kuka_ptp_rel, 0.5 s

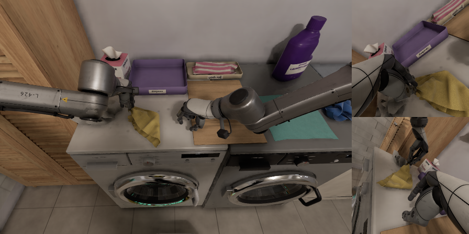R joints 89 59 -119 125 -14 -23 105, 518 -39 64, 13 21 -97, 52 82 25, 16, tips 15 28 134, 17 73 136, 7 47 80, -11 43 71. L joints 74 65 -88 133 39 -73 96, 586 177 93, 0 0 -100, -100 0 0, 0, tips 18 -47 133, 26 -58 136, 7 -57 134, -11 -54 131. Torso joints 704. Base. Head 0 49. Camera 134 1 550, 66 0 -76, 0 -100 0

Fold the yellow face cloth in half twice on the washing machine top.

R: PTP_REL {A1 0.36, A2 0.07, A3 -0.11, A4 0.16, A5 0.23, A6 0.03, A7 0.01}
L: PTP_REL {A1 8.53, A2 -0.71, A3 3.92, A4 2.46, A5 10.76, A6 -4.79, A7 0.41}
L: SET_thumb({thumb_x 0.2, thumb_y -1.0, thumb_z -0.2})
L: SET_index({index_x -0.2, index_y 0.9, index_z -0.3})
L: SET_middle({middle_x -0.8, middle_y 1.1, middle_z -0.6})
L: SET_ring({ring_x 0.0, ring_y 0.9, ring_z 0.0})
SET_torso({t1 -2.0})
